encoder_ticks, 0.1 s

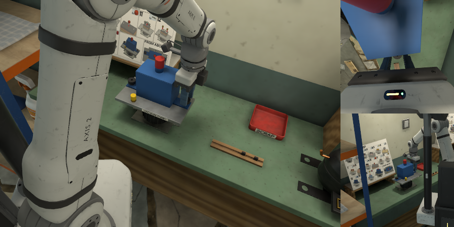R joints -52 16 113 0 51 86, 339 362 132, 0 0 -100, 55 84 0, 32. Torso joints 455. Base. Camera 206 -188 648, 11 68 -72, 99 -8 8
1451,2229,3336,2047,2627,3024,32,455,0,0,2048

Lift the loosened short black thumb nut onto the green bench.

1451,2229,3336,2047,2627,3221,19,455,0,0,2048
